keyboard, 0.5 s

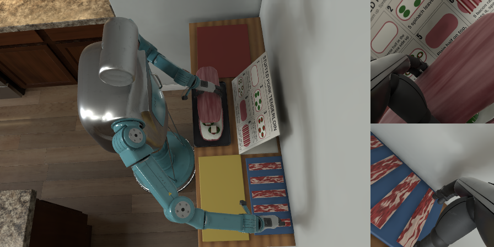R 221 1450 118, 0 100 -1, 100 0 4, 96, tips 15 -13 123, 21 106 124, 4 106 125. L -8 1434 750, 9 99 5, -100 9 0, 96, tips 19 25 116, 25 -107 122, 3 -103 123. Base. Camera 2367, -9 92 38, 100 9 0

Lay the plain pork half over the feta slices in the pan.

L> d5 f13 s68
